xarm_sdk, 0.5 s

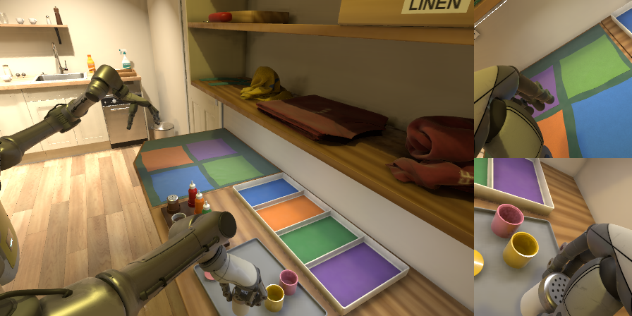R 555 -532 100, 0 0 -100, 70 -71 0, 37, tips 14 23 134, 26 75 135, 6 76 135, -11 45 62. L 636 243 303, 0 0 -100, -100 0 0, 104, tips 9 10 133, 25 -112 135, 7 -113 135, -11 -113 131. Base. Camera 280 -839 699, 56 69 -46, 78 -62 2
right.set_servo_cartesian([554.7, -531.8, 99.5, 179.9, -0.1, 44.8])
right.set_gripper_position(301)
right.move_thumb(14.0, 22.5, 134.0)
right.move_index(26.1, 74.7, 135.4)
right.move_middle(6.4, 76.2, 135.0)
right.move_ring(-10.7, 45.2, 61.6)
left.set_servo_cartesian([636.5, 242.7, 302.8, 179.9, 0.1, -90.0])
left.set_gripper_position(850)
left.move_thumb(8.8, 9.9, 133.1)
left.move_index(24.9, -112.5, 134.8)
left.move_middle(6.5, -112.6, 135.3)
left.move_ring(-11.3, -113.2, 131.3)
base.move(0.0, 0.0, 0.0)

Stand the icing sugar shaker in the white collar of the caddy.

right.set_servo_cartesian([554.1, -439.9, 127.9, 179.9, 0.1, 41.9])
right.set_gripper_position(178)
right.move_thumb(16.0, 46.5, 127.9)
right.move_index(24.0, 63.3, 132.3)
right.move_middle(6.3, 64.8, 131.0)
right.move_ring(-10.7, 45.5, 61.0)
left.set_servo_cartesian([636.9, 242.9, 302.5, 179.9, 0.0, -90.0])
